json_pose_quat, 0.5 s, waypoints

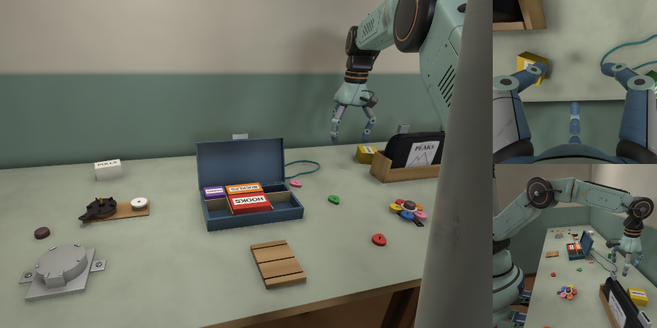R 573 -240 101, -1 0 -100, 58 81 0, 92, tips 0 -56 147, 46 26 147, -45 26 147. Base. Camera -95 313 386, 84 -31 -44, -33 -94 4
{"arm": {"position": [0.573, -0.240, 0.101], "rotation": [0.003, -0.304, -0.953, -0.001], "gripper": 0.092, "thumb": [0.000, -0.056, 0.147], "index": [0.046, 0.026, 0.147], "middle": [-0.045, 0.026, 0.147]}, "base": [0.000, 0.000, 0.000]}

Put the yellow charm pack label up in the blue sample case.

{"arm": {"position": [0.582, -0.319, 0.080], "rotation": [0.003, -0.233, -0.973, -0.001]}}
